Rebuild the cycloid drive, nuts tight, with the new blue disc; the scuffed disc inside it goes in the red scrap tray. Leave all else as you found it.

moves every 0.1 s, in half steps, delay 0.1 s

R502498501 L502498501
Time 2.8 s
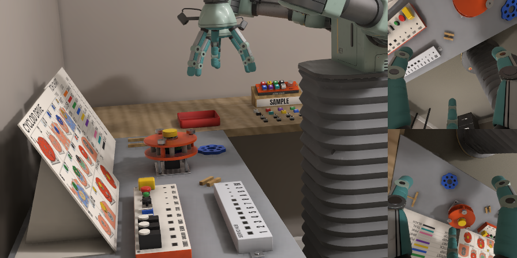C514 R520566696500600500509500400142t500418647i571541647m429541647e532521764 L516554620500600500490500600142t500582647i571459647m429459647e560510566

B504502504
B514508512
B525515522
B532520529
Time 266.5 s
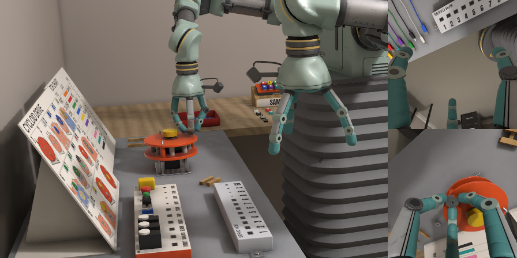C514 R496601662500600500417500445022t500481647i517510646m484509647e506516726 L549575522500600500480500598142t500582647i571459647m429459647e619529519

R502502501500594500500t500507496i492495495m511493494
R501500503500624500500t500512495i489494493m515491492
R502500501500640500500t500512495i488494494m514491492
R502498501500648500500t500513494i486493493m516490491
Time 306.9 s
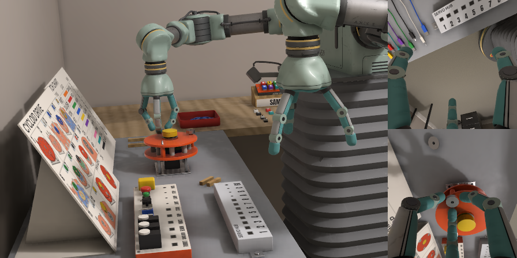C514 R475601668500600500591500459031t500476647i520512646m480511647e505540732 L549575522500600500480500598142t500582647i571459647m429459647e619528519

R501498503500346500500
R502496501500346500500
R502498501500346500500
R504498502498344499500
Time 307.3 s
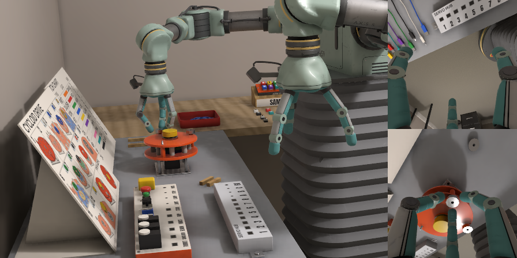C514 R474601668500600500591500542032t500476646i521512646m479512646e505536732 L549575522500600500480500598142t500582647i571459647m429459647e619529519

R503498504498344499500
R501496503500344500500
R501496503500346500500
R501496503500346500500
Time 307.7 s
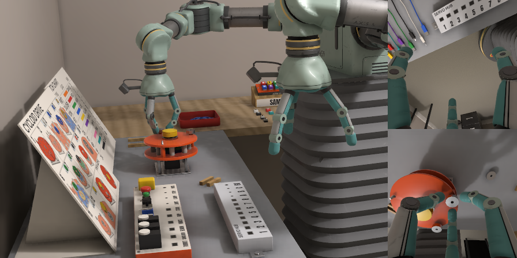C514 R474601668500600500527500596032t500476646i521512646m479512646e505531732 L549575522500600500480500598142t500582647i571459647m429459647e619529519

R503498504500346500500
R503498504500344500500
R502498501500344500500
R502496501500344500500
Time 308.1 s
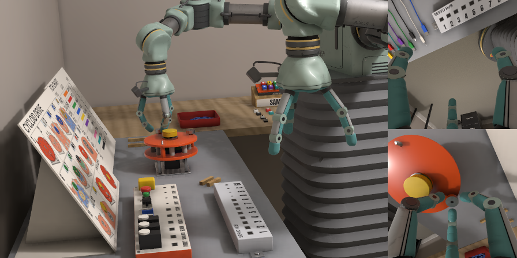C514 R475601669500600500445500584032t500476646i521512646m479512646e505527731 L549575522500600500480500598142t500582647i571459647m429459647e619529519

R502498501500346500500
R501498503500346500500
R503498504500352500500
R503496504500392500500
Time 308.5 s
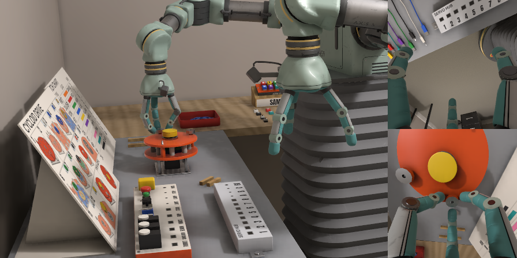C514 R474601668500600500401500514032t500476646i521512646m479512646e505524730 L549575522500600500480500598142t500582647i571459647m429459647e619529519

R503496504500438500500
hold
hold
R502498501
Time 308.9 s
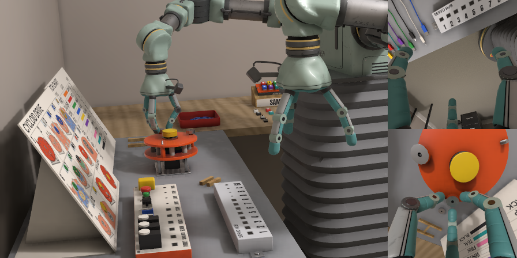C514 R475601669500600500403500477032t500476646i521512646m479512646e505522729 L549575522500600500480500598142t500582647i571459647m429459647e619529519

hold
Rt500505500i496498500m504498500
R501500503
R501502503t500505500m504498500
R501504503t500504500i496498500m504498500
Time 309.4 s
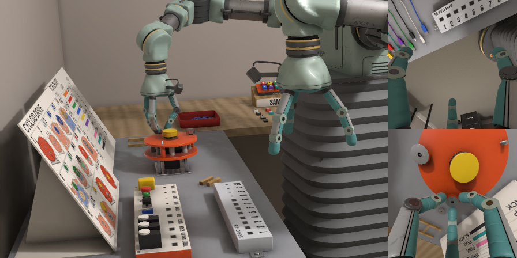C514 R474601668500600500403500477025t500480647i518510646m482510647e505522729 L549575522500600500480500598142t500582647i571459647m429459647e619529519

R503504504500510500500t500502499i497498499m503498499
R503504504500526500500t500507496i491495495m509495495
R501504503500558500500t500511494i486492492m513492492
R501502503498594499500t500510495i487493493m512492493
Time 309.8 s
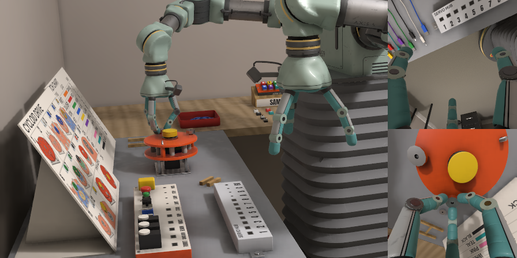C514 R475602668500600500401500484020t500482646i516509646m485509646e505523729 L549575522500600500480500598142t500582647i571459647m429459647e619529519

R501500503498624499500t500509496m510492494e496528500
R504500502500640500500t500511495i486492493m512491493
R502500501500648500500t500513495i485491492m514490492
R502500501500650500500t500514493i483490490m516489490
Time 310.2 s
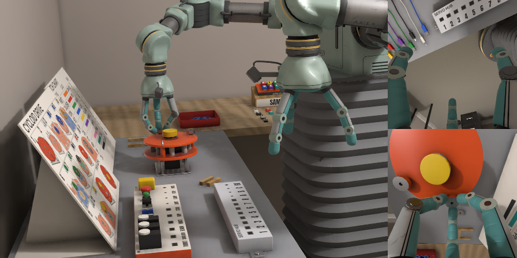C514 R475602668500600500412500548018t500483645i515509645m486509645e505526730 L549575522500600500480500598142t500582647i571459647m429459647e619528519

R502500501500652500500
R501500503500650500500
R501500503500650500500m515488490
R501500503500650500500
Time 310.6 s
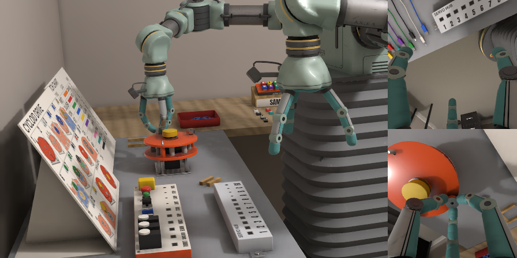C514 R475602668501600500476500597018t500483645i515509645m486509645e505529731 L549575522500600500480500598142t500582647i571459647m429459647e619528519

R501500503499652502500
R502500501502652501500
R501500503502652501500
R501500503500652500500
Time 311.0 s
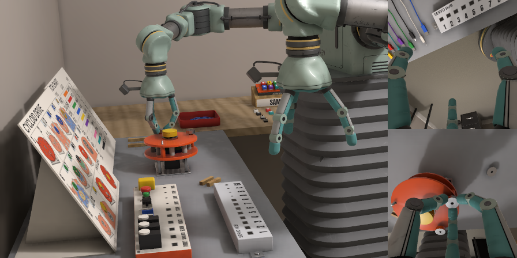C514 R475602668500600500556500583018t500483645i515509645m486509645e505532732 L549575522500600500480500598142t500582647i571459647m429459647e619528519

R501500503500650500500
R501500503499650502500
R501500503500650500500e500538496
R501500503500652500500
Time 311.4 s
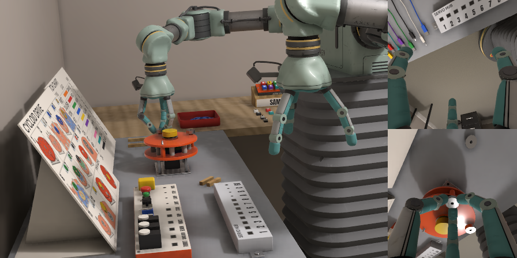C514 R475602668500600500599500514018t500483645i515509645m486509645e505536732 L549575522500600500480500598142t500582647i571459647m429459647e619528519

R501500503500652500500
R501500503500652500500m515487490
R501500503500650500500
R501500503500650500500
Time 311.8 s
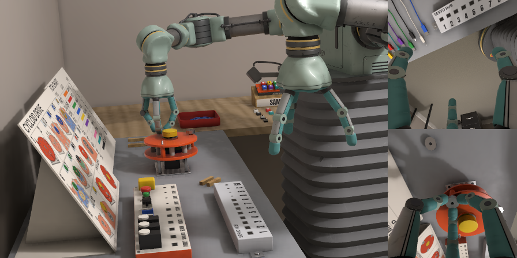C514 R475602668500600500577500436018t500483645i515509645m486509645e505542732 L549575522500600500480500598142t500582647i571459647m429459647e619528519

R501500503500652500500
R501500503500652500500
R501500503500652500500
R501500503500650500500
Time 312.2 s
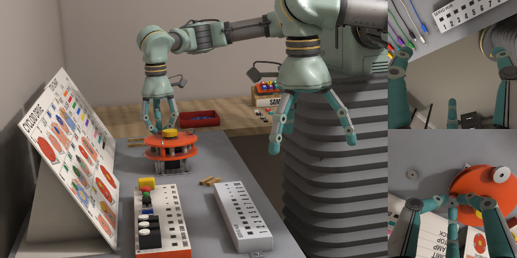C514 R475602668500600500504500400018t500483645i515509645m486509645e506547732 L549575522500600500480500598142t500582647i571459647m429459647e619528519

R501500503500626500500
R501500503500582500500
hold
Ri484489490m514487490
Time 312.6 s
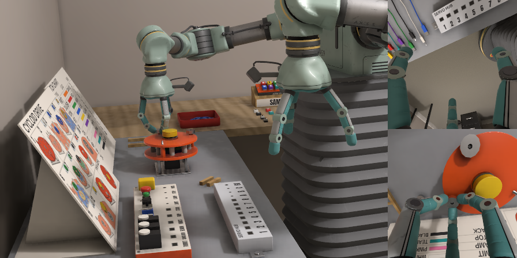C514 R474602668500600500444500417018t500483645i515509645m486509645e506551731 L549575522500600500480500598142t500582647i571459647m429459647e619528519

hold
hold
R503494504t500511495i487492493m511490493
R503490504500492500500t500504498i495497498m504497498
R503488504500452500500t500499500i501500500m499500500
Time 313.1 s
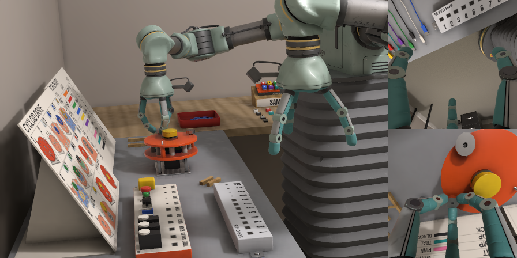C514 R474602668500600500441500419018t500483645i515508645m486509645e506552731 L549575522500600500480500598142t500582647i571459647m429459647e619528519

R503490504500406500500t500498500i502501500m498501500
R501492503499370502500t500497500i502501500m498501500e496474500
R501494503500354500500
R502496501500348500500i501501500m498501500
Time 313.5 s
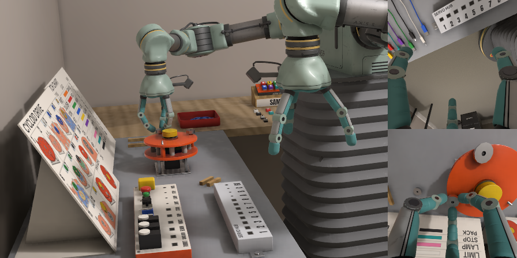C514 R474601669500600500477500403023t500480645i517510646m484510645e506548731 L549575522500600500480500598142t500582647i571459647m429459647e619528519

R502498501500346500500t500498500i502501500m498501500
R502498501500344500500t500498501m497501501
R503498504500344500500t500498501i502501501m497501501
R503496504500346500500t500498501i502501501m498501501
